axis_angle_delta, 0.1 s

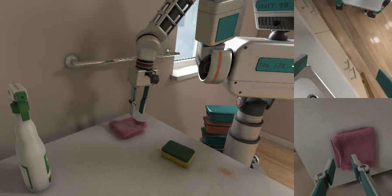R 242 -604 992, -4 -11 -99, 64 -77 6, 37. L 488 -84 1083, 0 0 -100, 0 100 0, 144. Camera 882 -576 1309, -93 1 -38, -1 100 5

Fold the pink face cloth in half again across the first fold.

right position: -2.3 -1.6 2.8; rotation: -0.09 0.93 -0.37 5.0; gripper: 5.8
left position: 0.0 0.0 0.0
